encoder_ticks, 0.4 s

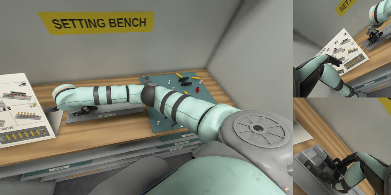R joints 69 9 -60 78 64 -120 128, 526 51 64, 0 -1 -100, 95 -30 1, 51, tips 13 8 105, 18 71 105, 4 71 105. L joints -19 90 50 142 114 -97 79, 322 341 264, -1 0 -100, -100 -1 1, 81, tips 13 10 103, 18 -89 104, 3 -90 105. Torso joints 280. Base. Head -29 47. Camera 107 -36 541, 53 -33 -78, -48 -87 4
2837,2154,1368,2940,2772,677,3500,51,13,8,105,18,71,105,4,71,105,1835,3073,2612,3664,3344,943,2941,81,13,10,103,18,-89,104,3,-90,105,280,0,0,2048,1718,2583

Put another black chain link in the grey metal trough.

2829,2152,1358,2932,2756,697,3495,36,16,40,97,17,49,102,4,61,103,1835,3073,2613,3664,3345,943,2942,81,13,10,103,18,-89,104,3,-90,105,280,0,0,2048,1719,2583
